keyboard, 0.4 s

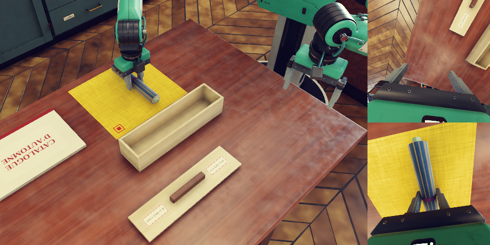R -156 897 936, -1 100 -1, 73 1 68, 38. L 327 684 681, 0 100 0, -82 0 57, 110. Camera 922, 1 76 65, 100 -1 0

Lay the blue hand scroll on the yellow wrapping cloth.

R> f5 z22
